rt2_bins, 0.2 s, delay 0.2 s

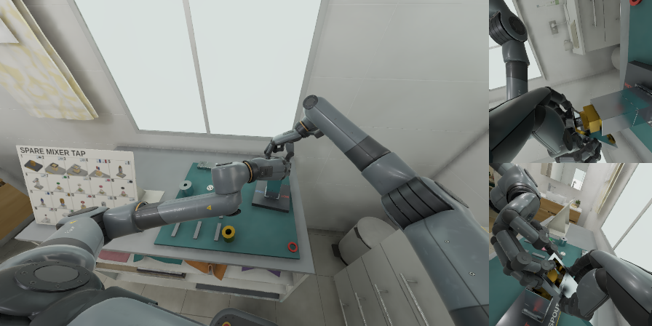R 620 18 171, -28 4 -96, 0 100 4, 34, tips 17 21 123, 26 72 124, 6 72 124, -13 41 57. L 564 21 205, 91 -6 -40, 2 99 -12, 34, tips 17 -20 124, 27 -82 125, 6 -59 120, -14 -43 56. Base. Head 15 43. Camera 131 21 598, 71 19 -68, 26 -97 0

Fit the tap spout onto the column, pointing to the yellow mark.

0 128 128 128 128 128 128 204 128 128 128 128 128 128 128 128 128 128 128 128 128 129 127 128 128 128 163 126 139 130 129 117 129 128 127 128 128 128 128 128 128 128 128 128
